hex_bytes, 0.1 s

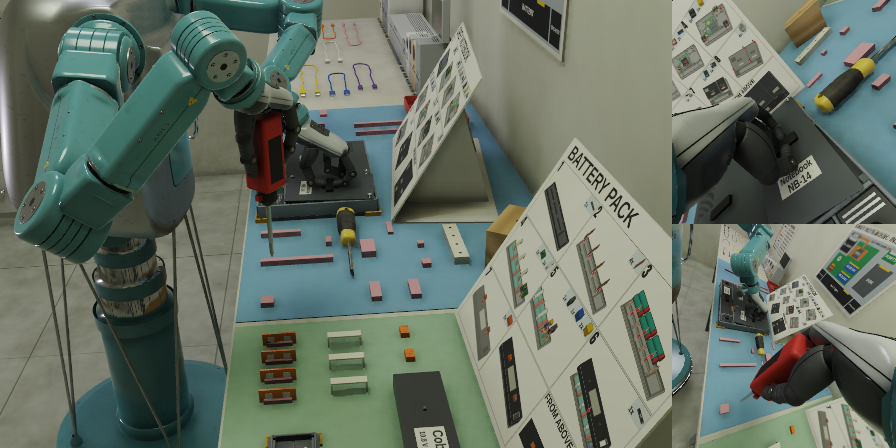R -110 386 973, -3 99 15, 59 -10 80, 35, tips 16 13 124, 21 63 126, 5 63 125. L -38 592 1314, 1 100 0, -100 1 3, 3, tips 18 -34 106, 18 -59 107, 6 -45 63. Base. Camera 624, -2 45 89, 100 5 0

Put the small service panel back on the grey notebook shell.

800800800800800800C9A80080080080080080080080080080480080B800800800FFF800800800800800800800800800800800800
